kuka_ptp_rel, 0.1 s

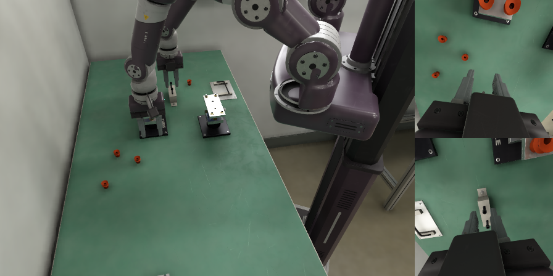R joints -11 62 15 66 0 36 -110, 547 -97 907, 0 0 -100, 86 51 0, 27. L joints 4 51 6 103 0 20 -64, 464 219 947, 0 0 -100, -86 -51 0, 40. Torso joints 830. Base. Camera 74 808 1554, 25 -69 -68, -94 -34 -1

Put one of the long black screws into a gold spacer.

R: PTP_REL {A1 0.00, A2 0.34, A3 -0.02, A4 -0.25, A5 -0.01, A6 -0.04, A7 0.01}
R: GRIP(29.8)
